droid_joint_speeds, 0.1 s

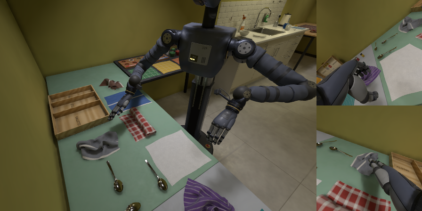R joints 10 42 -23 114 20 -66 69, 528 -251 95, 17 34 -93, 90 -43 1, 29, tips 58 103 74, 26 142 99, 4 153 103, -17 145 98, -40 121 87. L joints 33 70 -47 130 36 -57 46, 481 251 188, 17 0 -99, -95 27 -16, 60, tips 15 -10 124, 21 -84 126, 4 -84 125, -12 -84 121, -27 -87 109. Torso joints 760. Base. Camera 1029 285 732, -67 -42 -61, -54 84 2

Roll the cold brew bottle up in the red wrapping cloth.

[-0.17, -0.06, -0.04, 0.25, -0.42, -0.12, 0.16, 0.69, 0.000, 0.000, 0.000, 0.000, 0.000, 0.000, 0.000, 0.000, 0.000, 0.000, 0.000, 0.000, 0.000, 0.000, 0.000, -0.01, 0.01, 0.00, 0.01, 0.00, 0.01, 0.01, 0.38, 0.000, 0.000, 0.000, 0.000, 0.000, 0.000, 0.000, 0.000, 0.000, 0.000, 0.000, 0.000, 0.000, 0.000, 0.000, 0.000, 0.000, 0.000, 0.00]
